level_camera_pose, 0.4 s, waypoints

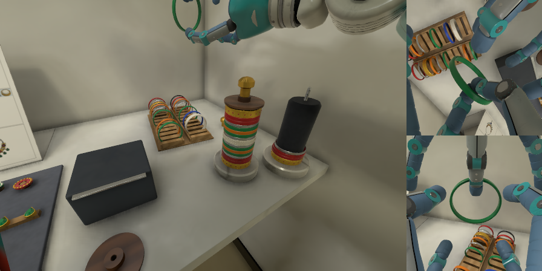R 3 -41 344, -73 0 69, 49 71 51, 78, tips 0 -46 123, 46 0 123, 0 46 123, -45 0 123. L -28 -69 375, 0 100 0, 73 0 -69, 0, tips 0 5 123, 79 0 120, 0 -3 123, -80 0 120. Base. Head 34 31. Camera 1064, 0 52 85, 100 0 0
R501490336427500569549571551078t500500500i500500500m500500500r500500500 L493483344500600500573500431000t500500500i500500500m500500500r500500500 B500500500 E500500

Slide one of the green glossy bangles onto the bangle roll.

R500490336428500569549571551078 Lt500495497i501500500m500508495
